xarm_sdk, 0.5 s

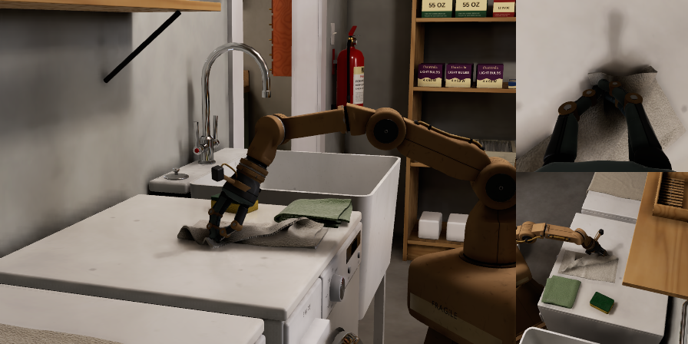R 527 -239 24, 53 -1 -85, 29 -94 19, 0, tips 0 -6 123, 10 2 123, -10 9 124. Camera 1028 967 415, -43 -88 -20, -90 44 -1
arm.set_servo_cartesian([527.3, -239.4, 23.9, 167.5, -29.5, 23.5])
arm.set_gripper_position(0)
arm.move_thumb(0.0, -6.2, 123.4)
arm.move_index(9.7, 1.5, 123.2)
arm.move_middle(-9.7, 9.4, 123.8)

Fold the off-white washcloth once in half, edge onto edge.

arm.set_servo_cartesian([526.9, -238.7, 44.7, 166.5, -30.5, 24.0])
arm.set_gripper_position(4)
arm.move_thumb(0.0, 5.8, 117.2)
arm.move_index(9.7, -5.0, 120.2)
arm.move_middle(-9.7, -1.1, 120.3)
